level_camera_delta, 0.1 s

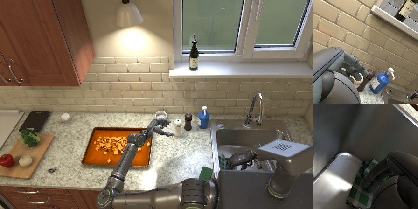R 439 1517 934, -1 100 1, -100 -1 10, 40, tips 18 27 148, 25 84 149, 5 85 149, -15 85 145, -33 88 130. L 1 1121 993, 88 44 15, 17 0 -99, 80, tips 18 -7 148, 25 -104 149, 5 -105 149, -15 -105 145, -32 -106 130. Camera 2292, -4 68 73, 100 7 0

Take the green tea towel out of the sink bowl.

R500506500500500500501t500500500i500500500m500500500r500500500l500500500 L500500500500500500499t500500500i500500500m500500500r500499500l500499500
